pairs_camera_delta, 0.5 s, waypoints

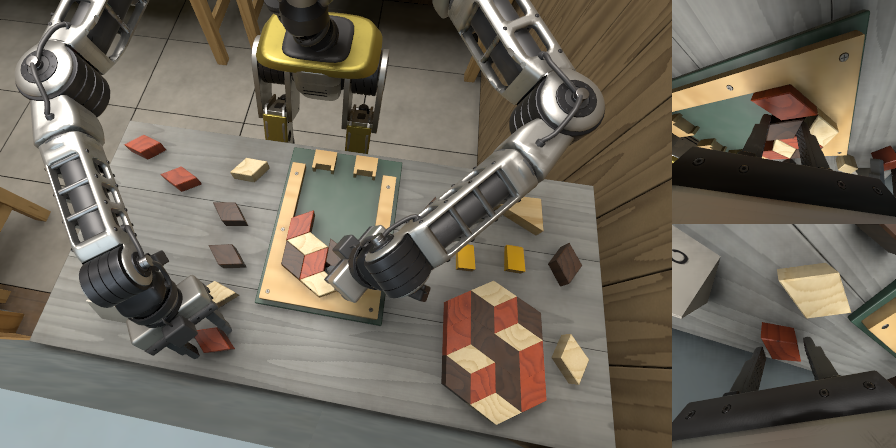R -214 192 583, 27 61 74, 79 -58 20, 53. L 12 65 608, -29 8 95, -65 72 -26, 37. Base. Camera 641, -2 -35 -94

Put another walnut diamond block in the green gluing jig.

R: position x=+0 y=+0 z=+0 grip=-40 | L: position x=+0 y=+2 z=+5 rotation rx=+0.1 ry=-0.1 rz=+0.1 grip=+15 | base forward=+0 left=+0 turn_left=+0.0
